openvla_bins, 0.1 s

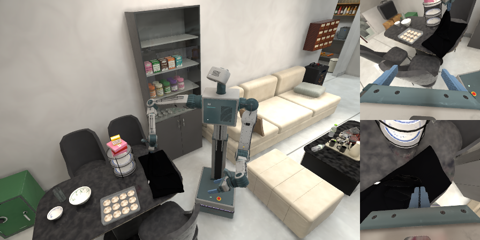R -272 299 1737, -17 66 74, 7 -74 67, 2. L 221 449 1224, -75 39 54, 47 -25 84, 110. Camera 2162, -8 -83 -55

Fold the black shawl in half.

126 131 137 128 129 129 5 128 128 128 128 128 128 255
